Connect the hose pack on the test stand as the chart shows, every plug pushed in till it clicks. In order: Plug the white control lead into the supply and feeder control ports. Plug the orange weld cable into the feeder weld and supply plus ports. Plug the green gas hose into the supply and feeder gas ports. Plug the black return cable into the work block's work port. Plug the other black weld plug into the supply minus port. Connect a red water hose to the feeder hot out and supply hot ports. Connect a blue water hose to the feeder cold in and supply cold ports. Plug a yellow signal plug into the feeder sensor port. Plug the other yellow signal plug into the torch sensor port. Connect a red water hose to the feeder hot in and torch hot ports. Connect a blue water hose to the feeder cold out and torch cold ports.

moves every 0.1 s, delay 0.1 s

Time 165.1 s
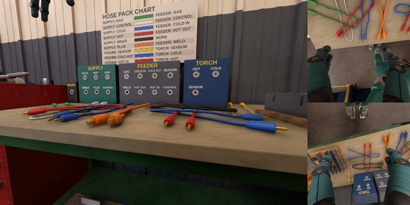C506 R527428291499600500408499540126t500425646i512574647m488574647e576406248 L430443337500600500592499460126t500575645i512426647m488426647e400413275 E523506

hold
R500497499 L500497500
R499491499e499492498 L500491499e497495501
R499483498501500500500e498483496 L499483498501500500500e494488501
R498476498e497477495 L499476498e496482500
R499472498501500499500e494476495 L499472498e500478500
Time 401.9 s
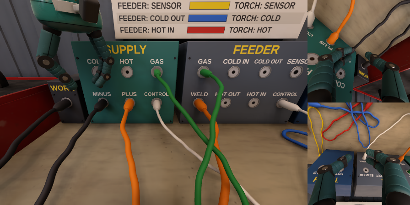C522 R610493290496598521401500484034t500474646i512525647m488525646e636445208 L465513306488599511433500425031t500524646i512476647m488476647e403440274 E500523

L504487485500454500500e510490501
L504485484500455500500e508487498
L504484481500459500500e507487497
L505481479500466500500e504485494
L504484480500475500500
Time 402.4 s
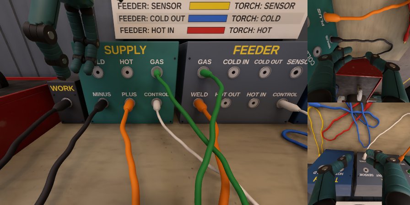C522 R610493290496598521401500484034t500474646i512525647m488525646e636445208 L467505297483599499508500400031t500525646i512476646m488476647e407433273 E500523

L504485483500484500500
L502492490499493500500
hold
L500500500
L500500500500500500500
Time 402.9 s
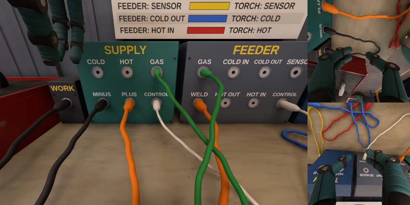C522 R610493290496598521401500484034t500474646i512525647m488525646e636445208 L468500291484599495528500404031t500525646i512476646m488476647e408428271 E500523

hold
B499500500
B493500500
B481500500
B467500500
B455499500
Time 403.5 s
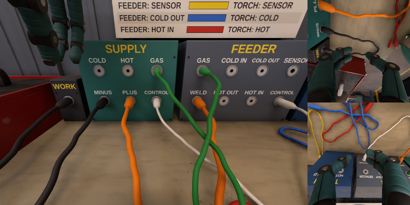C523 R610493290496598520401500484034t500474646i512525647m488525646e636444209 L468500291484598495528499404031t500525646i512476646m488476647e408428271 E500523

B445499500
B440500499
B438500499
B439500500
B444499500
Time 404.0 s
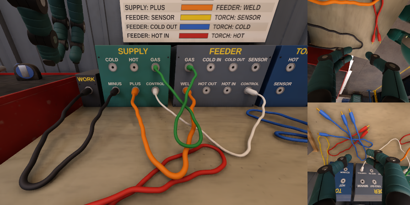C522 R610493290496598521401500484034t500474646i512525647m488525646e636445211 L468500291484599495528500404031t500525646i512476646m488476647e408428274 E500523

B452499500
B462500500
B475500500
B489500500
hold
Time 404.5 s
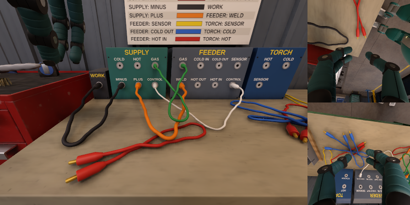C522 R610493290496598521401500484034t500474646i512525647m488525646e636445209 L468500291484599496528500404031t500525646i512476646m488476647e408429272 E500523

R501501504499500500500
hold
hold
hold
hold
